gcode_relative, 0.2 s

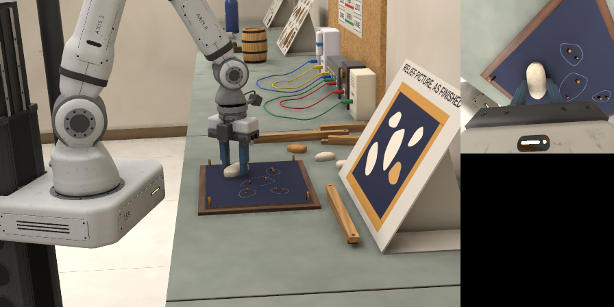R 355 162 27, 0 0 -100, 96 -29 0, 38. Camera 816 -1291 533, -29 91 -30, 95 29 -5

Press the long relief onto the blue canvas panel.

G91 G1 X0.2 Y-0.6 Z-1.6 A0.0 B0.0 C0.0 S30.1
